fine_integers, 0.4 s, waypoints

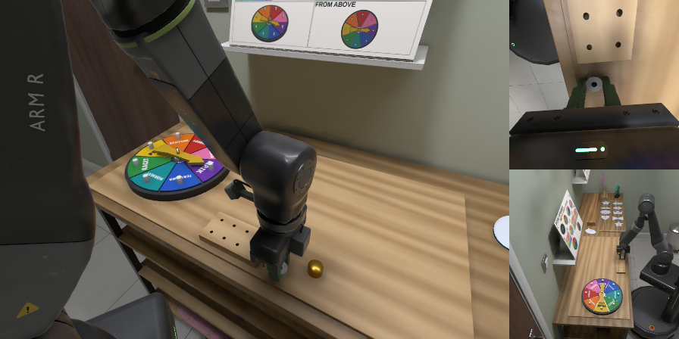R 372 74 23, 0 0 -100, 82 58 0, 27. Base. Camera 241 -153 444, 30 73 -61, 91 -41 -5
37193,7410,2305,14434,27858,-4,2688,0,0,0

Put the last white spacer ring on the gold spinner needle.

37140,7410,2808,14435,27866,-24,15,3,-5,0
